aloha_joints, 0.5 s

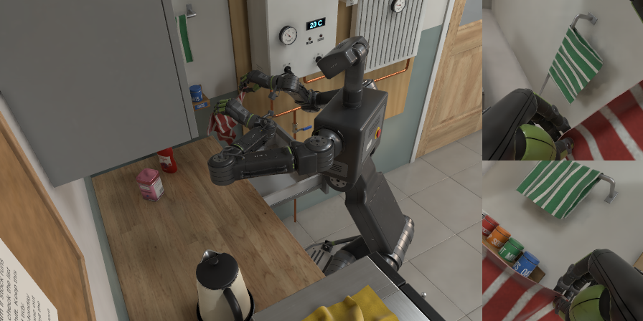R joints 59 17 -46 128 -4 -95 44, 520 -49 1219, 73 4 -68, 68 9 73, 0, tips 15 45 122, 21 58 125, 4 57 124, -13 53 122, -27 55 109. L joints 89 44 -96 136 -21 -98 90, 513 136 1218, 93 9 -36, -37 0 -93, 0, tips 16 -43 123, 21 -57 126, 3 -55 125, -13 -50 122, -28 -52 110. Torso joints 466. Base. Camera -355 1132 2002, 49 -61 -62, -82 -56 -9
[1.549, 0.767, -1.676, 2.373, -0.365, -1.702, 1.577, 0.00, 0.016, -0.043, 0.123, 0.021, -0.057, 0.126, 0.003, -0.055, 0.125, -0.013, -0.050, 0.122, -0.028, -0.052, 0.110, 1.031, 0.291, -0.803, 2.237, -0.066, -1.665, 0.774, 0.00, 0.015, 0.045, 0.122, 0.021, 0.058, 0.125, 0.004, 0.057, 0.124, -0.013, 0.053, 0.122, -0.027, 0.055, 0.109, 0.466, 0.000, 0.000, 0.000]

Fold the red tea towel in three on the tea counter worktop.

[1.618, 0.764, -1.584, 2.364, -0.305, -1.687, 1.517, 0.00, 0.017, -0.059, 0.116, 0.020, -0.045, 0.122, 0.004, -0.050, 0.123, -0.013, -0.050, 0.122, -0.028, -0.053, 0.110, 1.126, 0.271, -0.740, 2.206, -0.005, -1.639, 0.729, 0.00, 0.017, 0.056, 0.117, 0.020, 0.048, 0.121, 0.004, 0.053, 0.123, -0.013, 0.053, 0.122, -0.028, 0.055, 0.109, 0.466, 0.000, 0.000, 0.000]
